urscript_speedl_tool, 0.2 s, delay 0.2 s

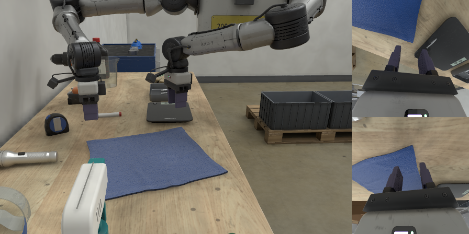R -253 315 864, 0 100 1, -23 0 97, 42. L 5 311 967, 0 100 0, -44 0 90, 42. Base. Camera 416, 0 35 94, 100 0 0

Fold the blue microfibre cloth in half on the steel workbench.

speedl(in_tool([0.000, -0.001, 0.015, 0.01, 0.00, -0.08]), a=5) # right
rq_move(142) # right
speedl(in_tool([0.001, 0.000, 0.017, 0.00, 0.00, 0.00]), a=5) # left
rq_move(140) # left
set_base([0.000, 0.000, 0.00])
